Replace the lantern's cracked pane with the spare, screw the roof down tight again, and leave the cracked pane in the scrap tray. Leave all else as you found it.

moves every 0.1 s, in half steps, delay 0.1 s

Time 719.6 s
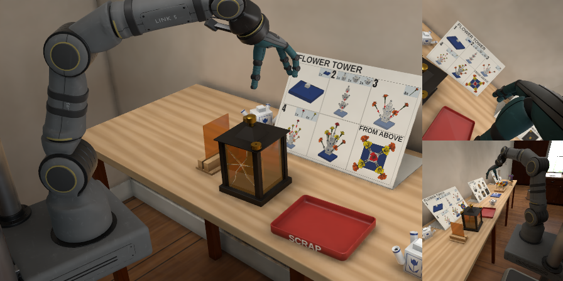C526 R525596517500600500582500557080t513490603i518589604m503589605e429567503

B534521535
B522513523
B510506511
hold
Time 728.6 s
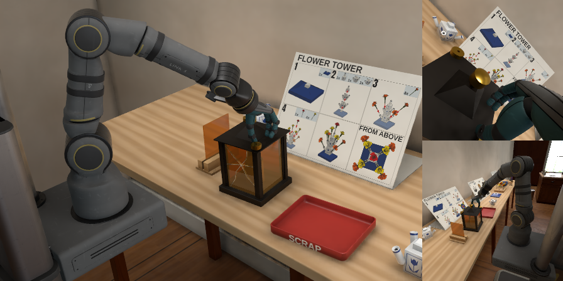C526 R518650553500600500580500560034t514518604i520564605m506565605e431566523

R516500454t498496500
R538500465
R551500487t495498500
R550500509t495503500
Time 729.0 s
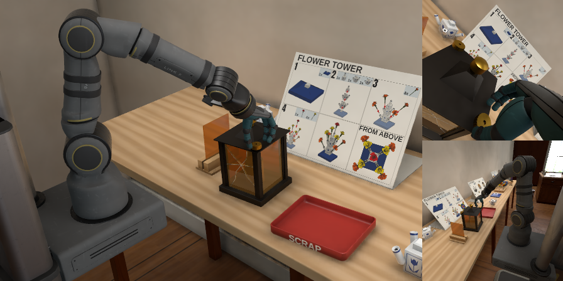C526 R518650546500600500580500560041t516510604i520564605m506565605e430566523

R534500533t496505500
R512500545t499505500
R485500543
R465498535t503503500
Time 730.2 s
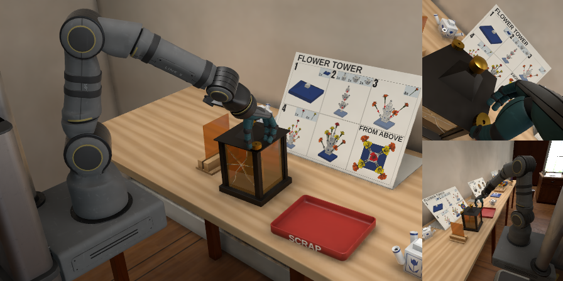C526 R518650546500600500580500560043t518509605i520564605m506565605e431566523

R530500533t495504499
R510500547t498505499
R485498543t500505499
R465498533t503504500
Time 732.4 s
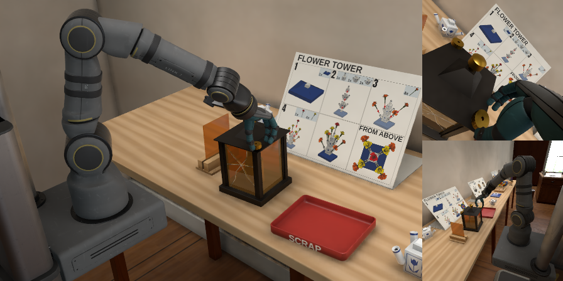C526 R518650545500600500580500560039t512513605i520564605m506565605e431566523

R529500538
R510500547t501502499
R487500543
R469500534t504501500
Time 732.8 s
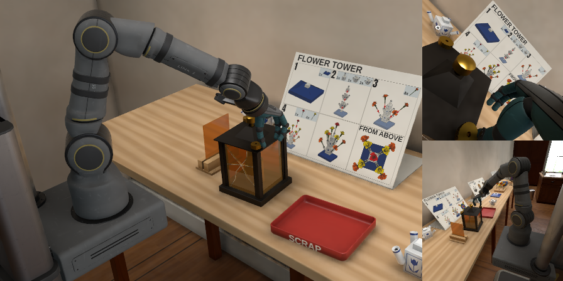C526 R524650549500600500580500560038t510514604i520564605m506565605e436567524

R457500510
R455500488t504497501
R469500465t503495501
R488500453t501492501
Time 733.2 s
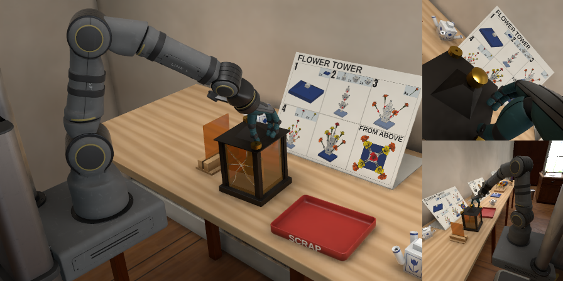C526 R519650553500600500580500560031t514520604i520564605m506565605e431566524

R514502455t498491501
R534502463t494492500
R546502486t491496500
R548500508t491502499
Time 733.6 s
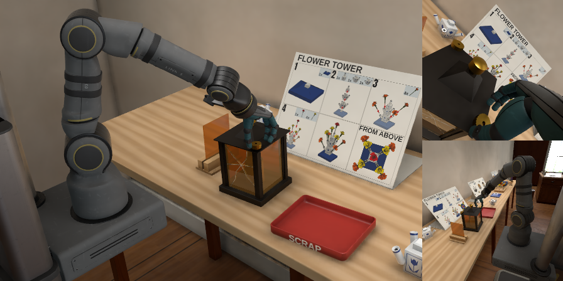C526 R518650546500600500580500560043t519508605i520564605m506565605e431566523

R536500532t494506500
R516500544t497506500
R489500543t501505500
R469500532t503503500
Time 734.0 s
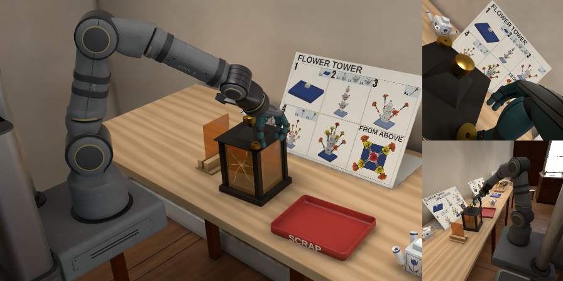C526 R525650549500600500580500560040t509511604i520564605m506565605e436567524

R457500508
R455502486t504498500
R467502463t504495501
R487502449t502490501
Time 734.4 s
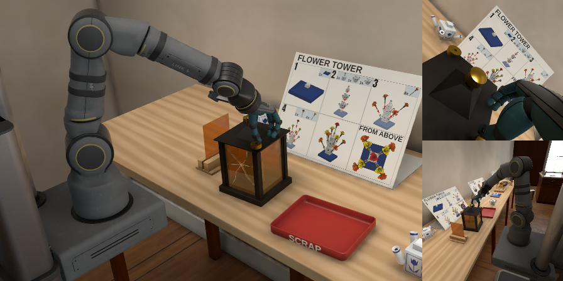C526 R519650553500600500580500560030t512522603i520564605m506565605e432566524

R513502449t498487502
R534500462t493487501
R548498485t490492501
R549498512t490500500
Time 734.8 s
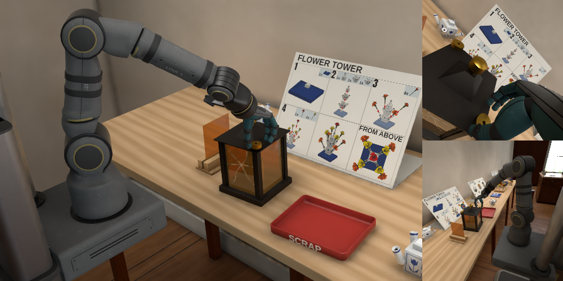C526 R518650546500600500580500560044t520508605i520564605m506565605e431566523

R531500535t493504500
R510500545t496505500
R485500541t501506500
R465502531t504505500
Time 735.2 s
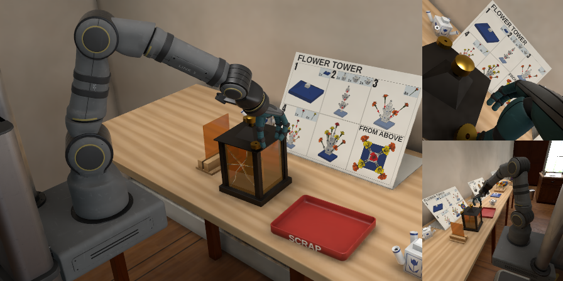C526 R524650550500600500580500560042t508510605i520564605m506565605e436567524

R453502508t507503500
R451502488t507499500
R467500465t506494500
R487500451t503491501
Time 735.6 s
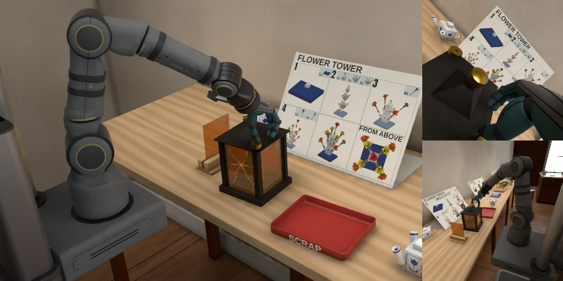C526 R519650553500600500580500560030t513522604i520564605m506565605e431566524

R516500451t499491501
R536500461t496492501
R548500485t492496500
R551502511t492502500
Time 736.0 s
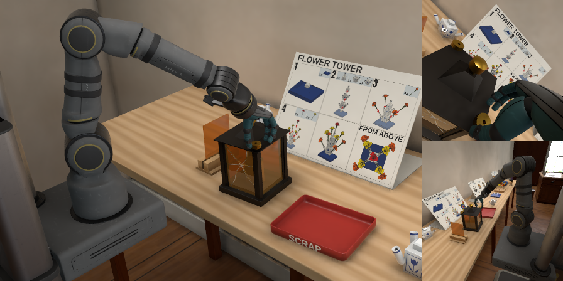C526 R518650546500600500580500560043t519509605i520564605m506565605e431566523

R534502533t494505500
R514500542t497506500
R485500539t499505500
R464500529t501504500
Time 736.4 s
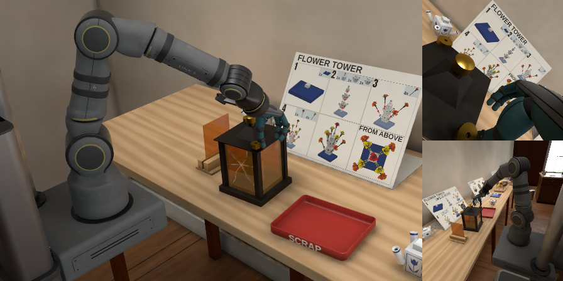C526 R524650549500600500580500560041t509511604i520564605m506565605e436567525

R453502508t505502500
R449502489t507498500
R463502464t507493501
R481502451t504487502
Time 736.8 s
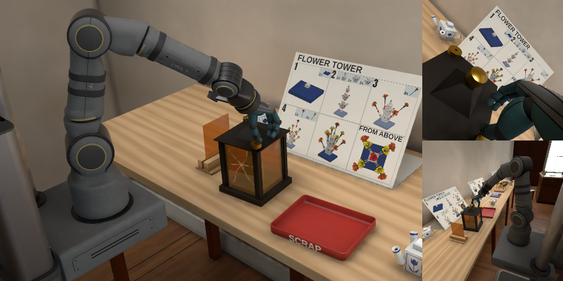C526 R519650553500600500580500560027t511525602i520564605m506565605e431566524

R491500451t499485502
R494498465t495489501
R491500483t496496500
R493500493t497502500
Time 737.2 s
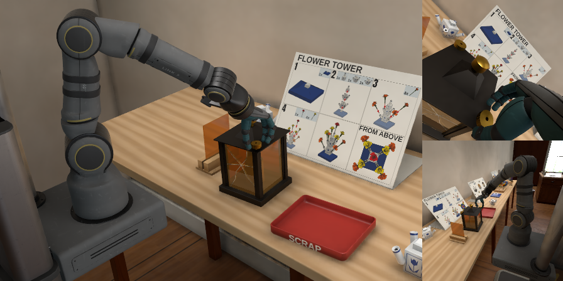C526 R516650546500600500580500560041t515511605i520564605m506565605e428565522

Rt499504500
hold
hold
hold
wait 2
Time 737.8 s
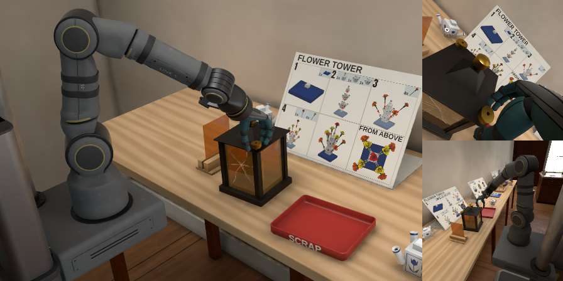C526 R515650545500600500580500560038t513513605i520564605m506565605e427565522

R502500502
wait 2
R502498502t500506500i500495500m500495500
R501498504t500505500m500496500
Rt500505500i500495500m500496500
Rt500505500i500495500m500496500
Ri500495500m500496501
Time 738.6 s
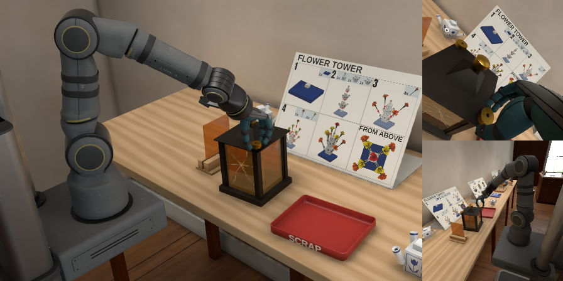C526 R515650545500600500580500560029t513518605i520560605m506561605e427565522

Rt499505500i500495500m500496501
Rt499505500i500495500m500495500
R502500500500498500500t500500499i500499500m500494500
R502498500500486500500m500494500
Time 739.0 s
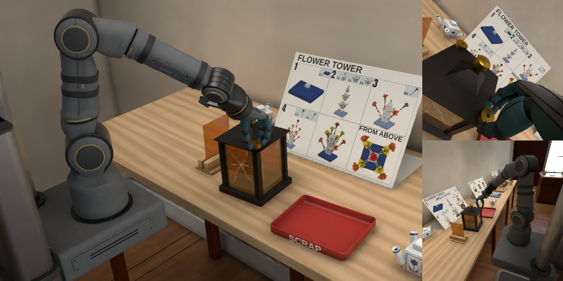C526 R515650545500600500580500560021t513522605i520555606m506556606e427565522

R500494502500472500500t501508498i499496499m500498499
R500488502500460500500t501515496i499494498m499496497
R501480504500456500500t500515497i499494498
R500474502500454502500i499494498
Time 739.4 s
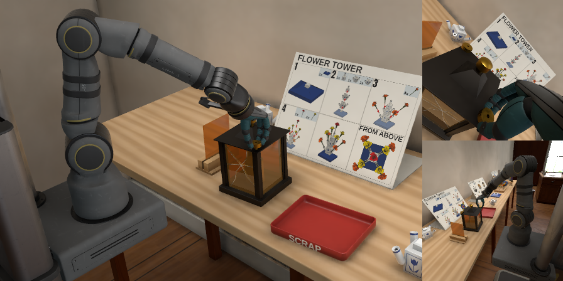C526 R515649545500600500572500569019t513522604i520554605m506554606e429565522

R500468500500456502500m500494498
R500476500500468500500t501512497
hold
hold
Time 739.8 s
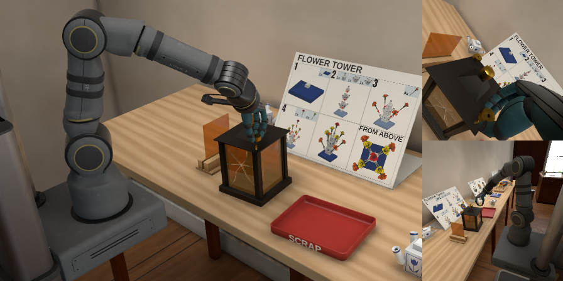C526 R515645546499600500553500585018t512524604i520554605m505555605e432566522

hold
hold
R516490501
R534486506500498502500
R561500514
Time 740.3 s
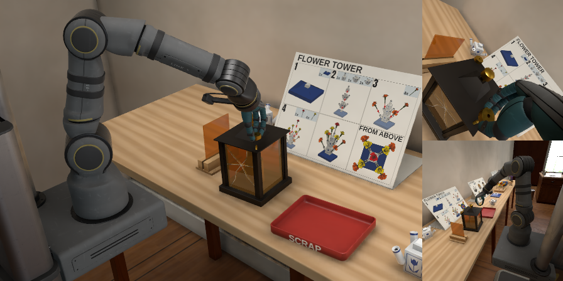C526 R515644546500600500551500586018t512523604i520554605m505555605e432566522

R585524520500496500500
R599548521500496500500i499493498
R605564522500494498500t501514496i499492498m500493497
R605576522502494500500t501516496m500492497
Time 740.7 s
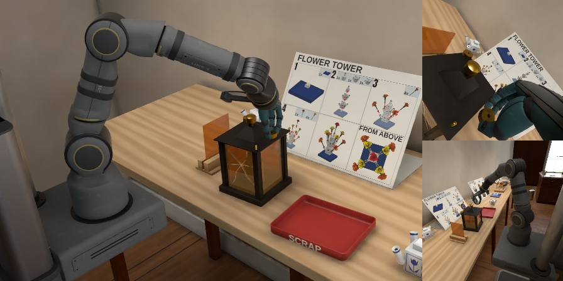C526 R527646548499600500549501587018t512523604i520554605m505555605e444570525

R601584523502494498500t501517495i499491498
R593596520502494498500
R581604520
R566614517500496498500
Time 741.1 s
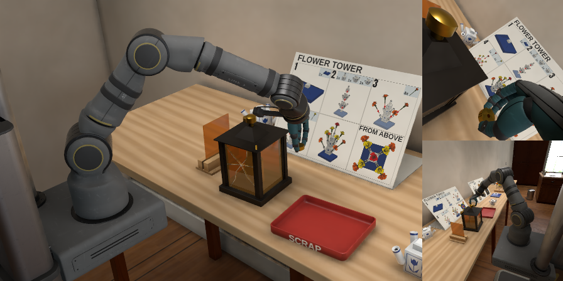C526 R544659552499600500546501589017t512524605i521553606m506555605e462582528

R554620517500496498500
R541618513500494498500
R530610509
R517588503
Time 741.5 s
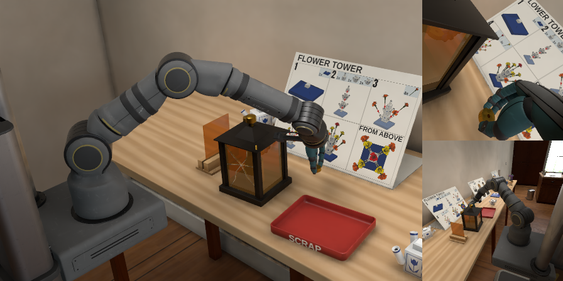C526 R553679555499600500543501590017t512524604i521553606m506555605e475597528

R508566497t502513497i498494498m499493498
R502538498t501504499i499498499m500498499
Rt500499500i500501500m500501500
Rt500499500i501501500
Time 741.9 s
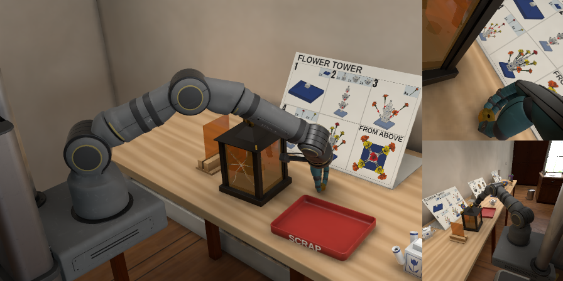C526 R556691555499600500542500591018t512523605i520553606m505555606e479605528

R500502500500498500500t500499500i500502500m500502500
Rt500498500i500503500m500503500
Rt500495500i500507500m500506500
R500500500t500492500i500509500m500508500
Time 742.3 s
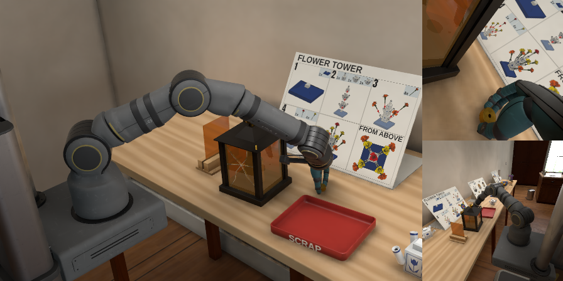C526 R556692555500600500542500591023t512521605i520556606m506557606e479606528

Rt501494500m500506500
hold
hold
hold
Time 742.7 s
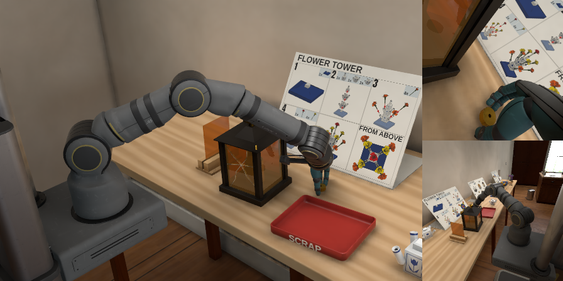C526 R556692555500600500541500591038t512514605i521565606m506565606e479606528

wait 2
R498470500500502500500
R496440503500504500500
R495402505500508500500
R491382508500514500500
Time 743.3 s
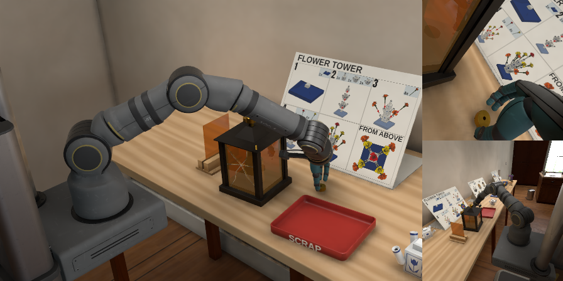C526 R555686555500600500543500590038t513514605i521565606m506565606e478603528

R485366517500516500500
R474362525500518500500
R458368536500518502500
R444378540500518502500
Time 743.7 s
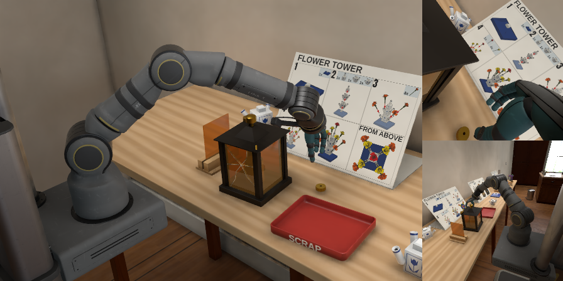C526 R553665558500600500551500586038t513514605i521565606m506565606e470590530

R433392546500518502500
R424402554500516500500
R415414562500516500500
R407426571500516500500
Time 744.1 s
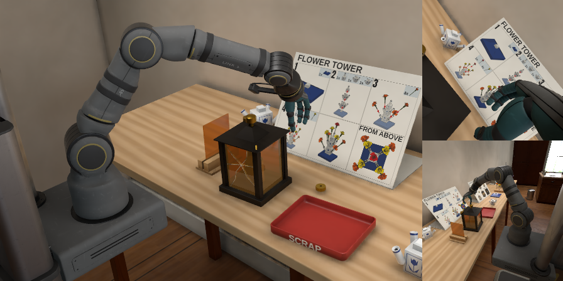C526 R541647566500600500559500580038t513514605i521565606m506565606e456577532

R399436575500518502500
R394448576500518502500
R393472572500516502500
R402500564500514502500
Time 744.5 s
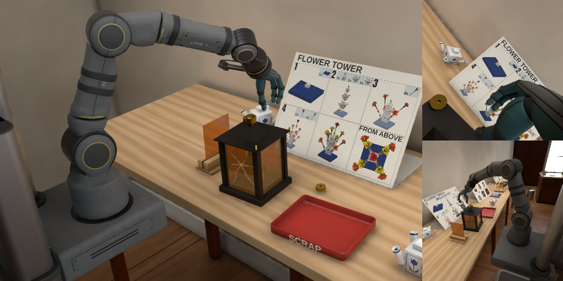C526 R524637578500600500567500574038t513514605i521565606m506565606e440569532

R427528547500512502500
R457542530500510500500
R480534516
hold
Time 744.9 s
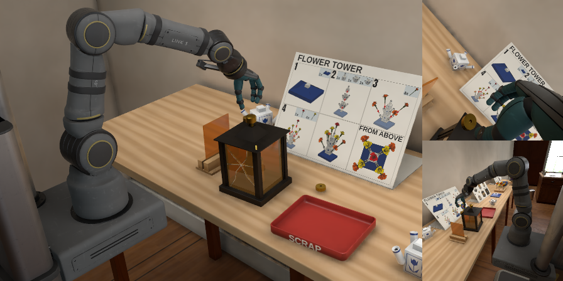C526 R513640586500600501572500569038t513514605i521565606m506565606e432566530

R500506502
R502502500
hold
hold
R500520500
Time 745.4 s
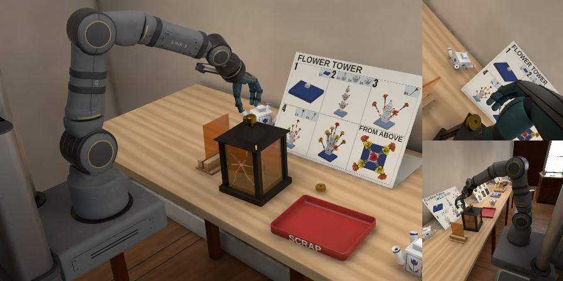C526 R512642586500600501573500569038t513514605i521565606m506565606e432566530

R500540498t500505500i499497500m500497500
R500552498t500507500i499494500m500494500
R500548498i500494500
R500532498t500506500i500494500m500494500
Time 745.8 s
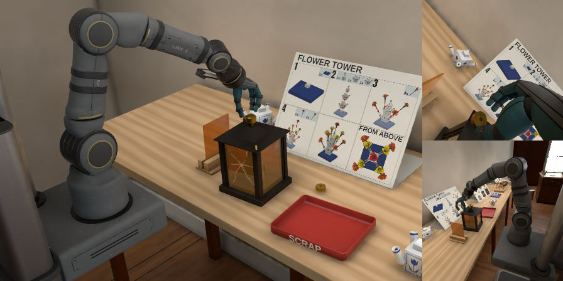C526 R512647586500600500573500569032t513517605i520562606m506562606e433567531

Rt500505500i500494500m500494500
R502504500t500505500i500494500m500494500
Rt500499500i500494500m500494500
Rt500505499i500497499m500498499
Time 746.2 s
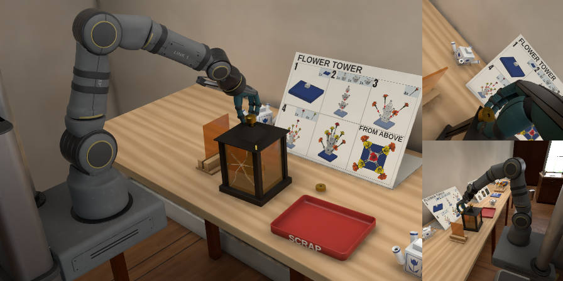C526 R512651586500600501573500569021t513522605i520555606m506555606e434567532

Rt501514496i499495498m499495497
Rt502522493i498492497m499492496
R502500500500498500500t502522492i498491497m499491496
R502500500498486500500i499490497m500490496
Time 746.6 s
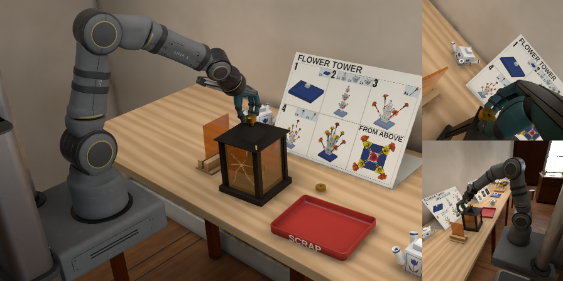C526 R512651586500600500573500569018t513523604i520554605m505554605e434567532

R504498499498468502500i499489497
R504498501500440502500t501520493
R502498502500416500500
R502498502502400500500
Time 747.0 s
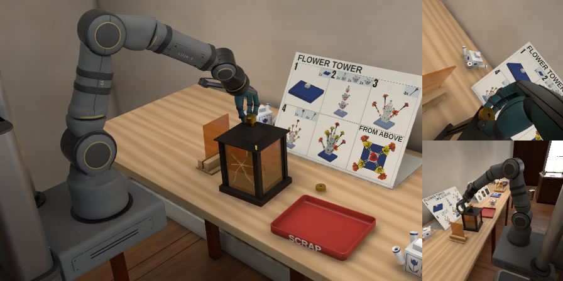C526 R512651586499600499557501582017t514524604i521553606m506554605e437568532

R502498502502398500500e563528513
R502498502502424500500
hold
R502498502502484500500
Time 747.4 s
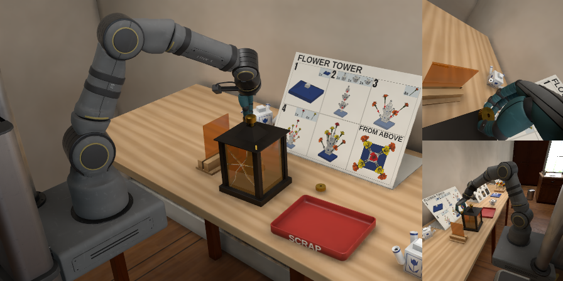C526 R512651586500600500509500600017t514523604i521553606m506553605e446572533

hold
hold
Rt499521493
R502500500
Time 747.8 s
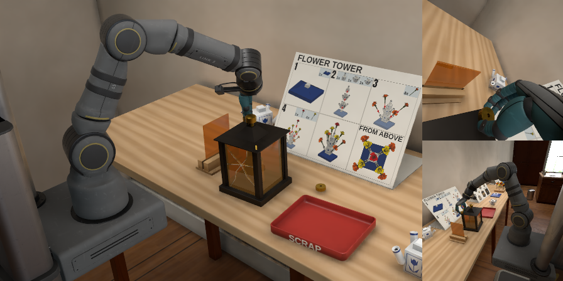C526 R512651586500600500506500600017t514523604i521553606m506553605e447572534

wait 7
Rt499515496i498493498m499494498
Rt500504499i500498499m500498499
R502500500t500499500i500501500m500501500
Rt500499500i500501500m500501500
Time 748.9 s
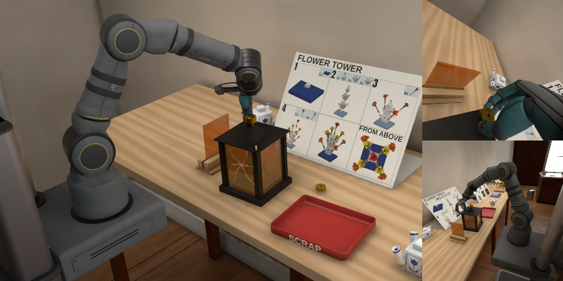C526 R512651586500600500506500600020t514522605i521554606m506555605e447572534

Rt500499500i500502500m500502500
Rt500498500i500502500m500502500
Rt500494500i500507500m500506500
Rt499491500i499509500m500508500
Rt499494500
Rt499498500
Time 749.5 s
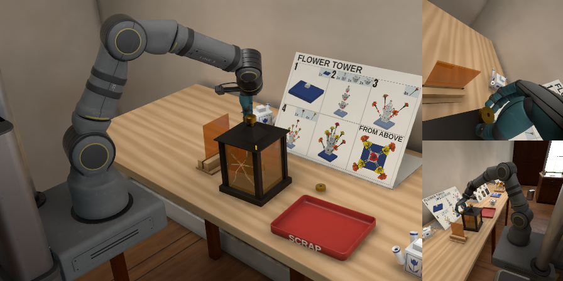C526 R512651586500600500506500600032t514516605i521561606m506561605e447572534

hold
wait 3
R500496510
R502494520
R515494526
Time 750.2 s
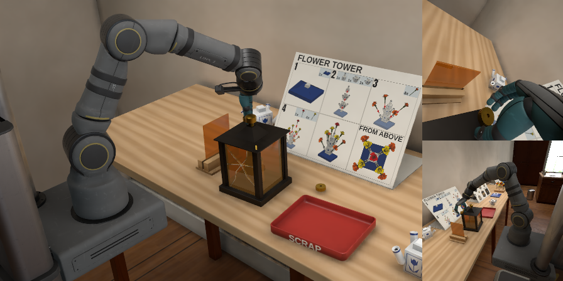C526 R512651587500600500506500600038t513514605i520565606m506564605e447572534

R529498527
R531500537
R516500546
R492500548500500500500t500506499
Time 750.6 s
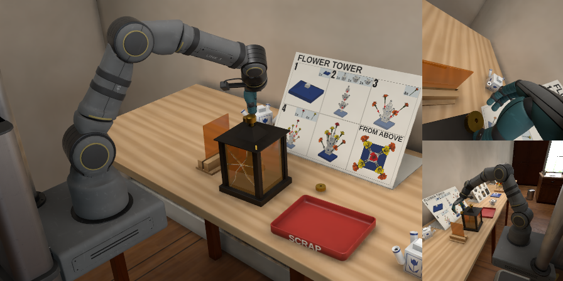C526 R516650592499600500506500600042t512510605i520565606m506564605e450575536

R470498540
R456498518t503505499
R452498494
R467498471t501499501
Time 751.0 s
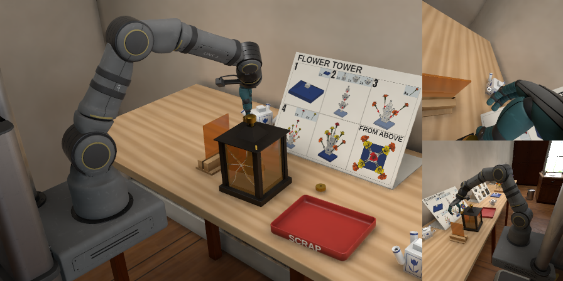C526 R512650598500600500506500600036t512516604i520565606m506564605e449575538

R484498456t500498501
R510500454
R530502460t499497500
R546500482
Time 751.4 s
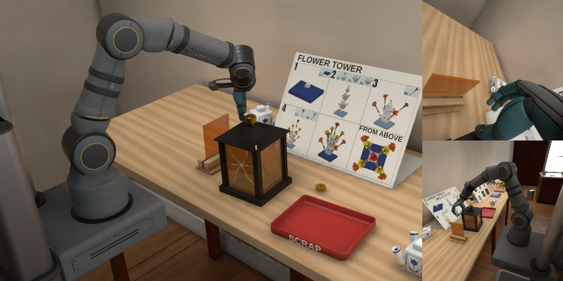C526 R509650591500600500506500600035t515517605i520565606m506564605e445572535

R552500505t496496500
R544500529t493499500
R524500544t493504500
R494500548t496507499
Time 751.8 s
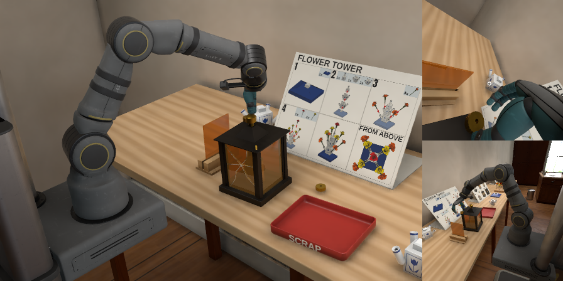C526 R516650592499600500506500600044t512508605i520565606m506564605e450574536

R472500537t499507499
R458500516
R454498494t502503500
R467498471t503500501
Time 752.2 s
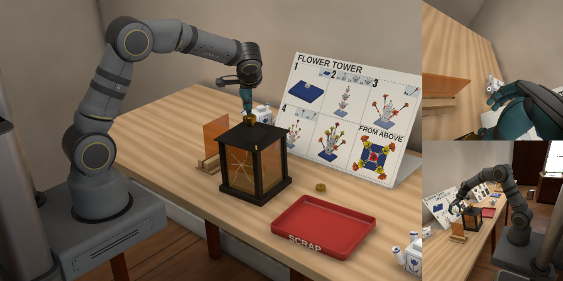C526 R512650597500600500506500600036t509516604i520565606m506564605e450575538

R484500456t504498501
R510500454t503497501
R532500460t501494501
R546500482t498492501
